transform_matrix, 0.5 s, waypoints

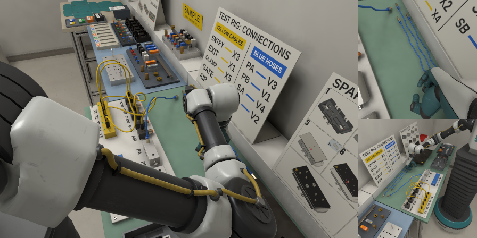R 368 -452 906, -28 42 -86, 68 -54 -49, 9, tips 17 30 107, 18 64 108, 6 44 74, -10 40 66, -22 39 60. Base. Camera -157 -351 1480, 77 -4 -64, -6 -100 0
matrix: 0.674 0.683 -0.282 0.368 0.727 -0.543 0.420 -0.452 0.134 -0.488 -0.863 0.906; gripper: 0.009; thumb: 0.017 0.030 0.107; index: 0.018 0.064 0.108; middle: 0.006 0.044 0.074; ring: -0.010 0.040 0.066; little: -0.022 0.039 0.060
base: 0.000 0.000 0.000

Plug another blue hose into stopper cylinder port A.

matrix: 0.867 0.397 -0.301 0.329 0.422 -0.906 0.021 -0.535 -0.264 -0.145 -0.953 0.890; middle: 0.006 0.044 0.075; ring: -0.010 0.040 0.065; little: -0.021 0.040 0.059
